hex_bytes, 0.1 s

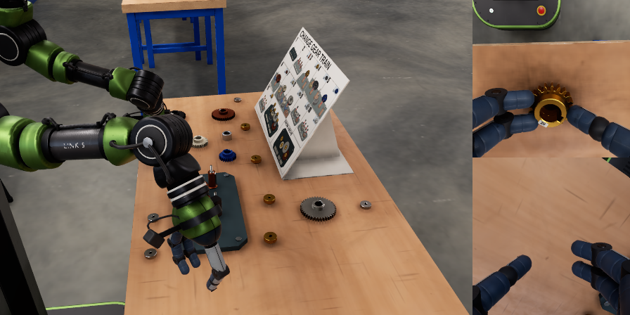R -71 571 551, 0 100 0, -67 0 74, 40, tips 0 -29 145, 12 28 147, -12 28 146. L -231 688 1120, 0 100 0, -1 0 100, 26, tips 0 22 129, 12 -23 131, -12 -18 130. Base. Camera 698, -1 53 85, 100 2 0

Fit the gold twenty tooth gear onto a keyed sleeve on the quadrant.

800800800800800800AEF8008008008008008008008008008077F97F1800800800E85800800800800800800800800800800800800
